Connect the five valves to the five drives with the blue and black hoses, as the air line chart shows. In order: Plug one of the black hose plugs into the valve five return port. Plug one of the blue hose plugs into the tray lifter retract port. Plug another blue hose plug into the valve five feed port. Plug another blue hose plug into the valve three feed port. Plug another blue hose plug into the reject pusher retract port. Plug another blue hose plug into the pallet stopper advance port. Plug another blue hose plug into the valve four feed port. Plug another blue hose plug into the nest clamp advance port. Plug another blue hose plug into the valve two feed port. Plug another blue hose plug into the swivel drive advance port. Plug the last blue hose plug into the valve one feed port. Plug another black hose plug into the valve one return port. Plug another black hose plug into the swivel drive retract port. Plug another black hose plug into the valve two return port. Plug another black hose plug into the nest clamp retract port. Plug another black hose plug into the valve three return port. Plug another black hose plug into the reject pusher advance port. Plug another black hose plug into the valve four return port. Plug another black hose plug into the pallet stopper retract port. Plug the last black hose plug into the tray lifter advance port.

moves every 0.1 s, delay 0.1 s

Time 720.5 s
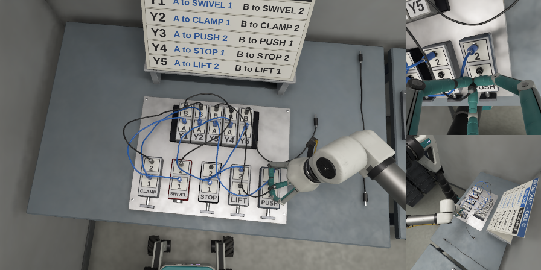C576 R547746274473596492566513426005t500492698i507504698m490505699e620656212

R500504501501500496500
R501507502501500495500
R501509502501500494500
R501508502501500495500
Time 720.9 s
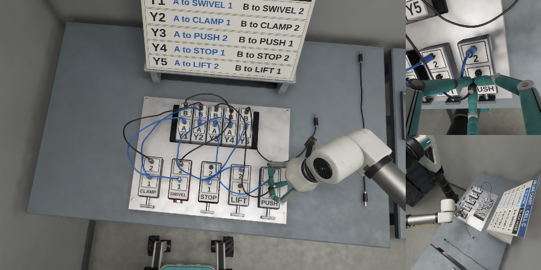C576 R548748275476597493566511426005t500492698i507504698m490505699e620656213

R500505501
R500502500500500498500
hold
hold
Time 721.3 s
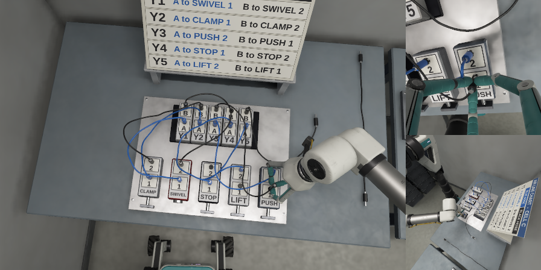C576 R548750276480598493567509426005t500492698i507504698m490505699e619657215

hold
R498498498
hold
R497498497
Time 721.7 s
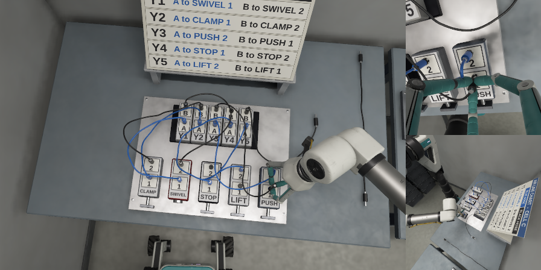C576 R548750276481598493567508426005t500492698i507504698m490505699e619657215

hold
hold
R498499498
hold
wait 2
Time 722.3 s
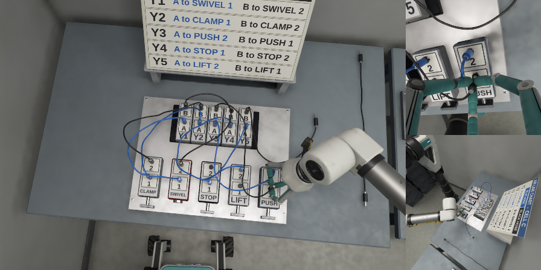C576 R548750275481598493567508426005t500492698i507504698m490505699e619657215

R498500499
R498501498
R497502498
R498502497
R498502497
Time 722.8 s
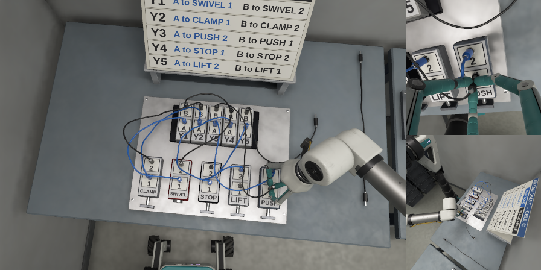C576 R548751275480598493567508426005t500492698i507504698m490505699e619657215

R498501497
R498501498
hold
R499501499
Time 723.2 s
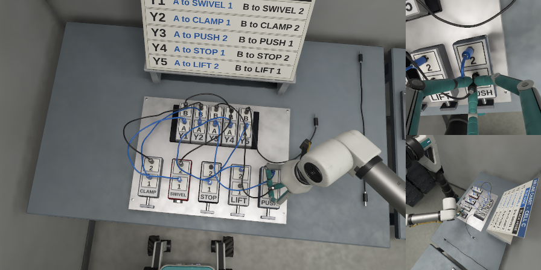C576 R547751274481598493567508426005t500492698i507504698m490505699e619657215

R499502499
hold
hold
R500502499
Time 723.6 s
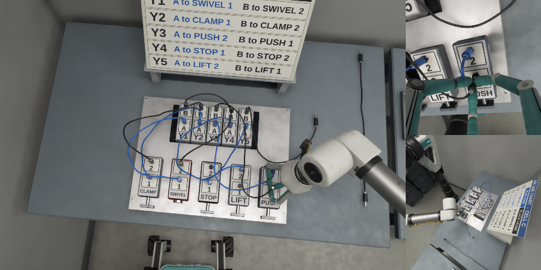C576 R547752274480598493567508426005t500492698i507504698m490505699e619657215

R499502499
hold
R499502499
hold
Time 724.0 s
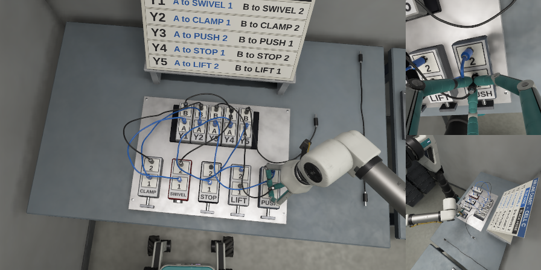C576 R548752274480598493567508426005t500492698i507504698m490505699e618657215

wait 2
R499503499t500516494i480489490m524487489
R499505498t500517494i479488490m525486489
R499506498m525486488
R499506498
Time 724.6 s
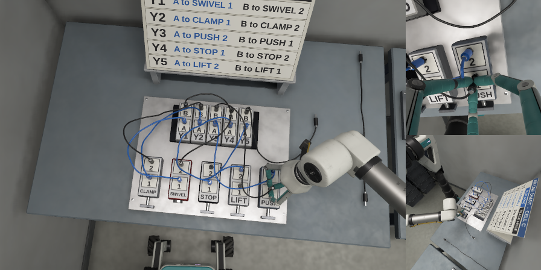C576 R548753274480598493567508426005t500492697i507504698m490505699e618658215

R499506498i479488490
hold
hold
hold
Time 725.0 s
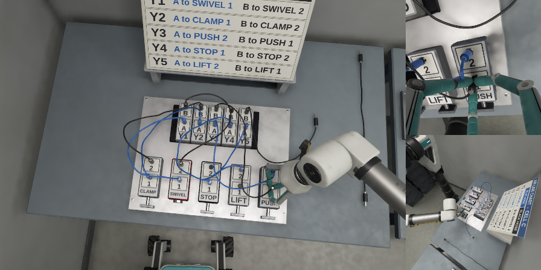C576 R548754275480598494567508426005t500492697i507504697m490505699e618658215

R499507498t500520492i476486488m529484486
R499509498i475485487m530484485
R498511497
R498511497i475485487
hold
